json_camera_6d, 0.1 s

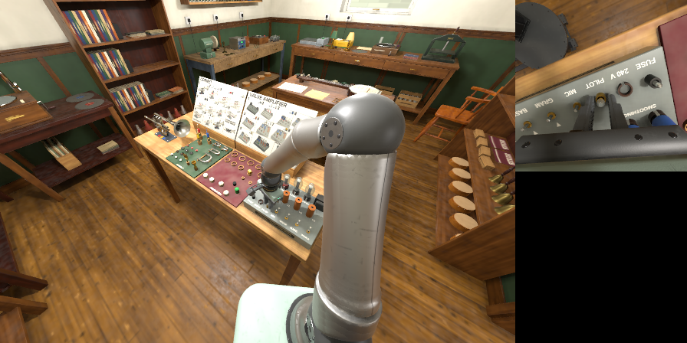R 47 141 750, -1 70 72, -59 -58 56, 20. Head 5 46. Camera 718, 0 -70 -72
{"arm": {"position": [0.047, 0.141, 0.750], "rotation": [-0.809, 0.417, -0.414, -0.588, -0.583, 0.561], "gripper": 0.020}, "head": [0.079, 0.799]}

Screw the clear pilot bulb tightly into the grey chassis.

{"arm": {"position": [0.047, 0.141, 0.749], "rotation": [-0.482, 0.626, -0.613, -0.876, -0.351, 0.330], "gripper": 0.020}, "head": [0.077, 0.799]}
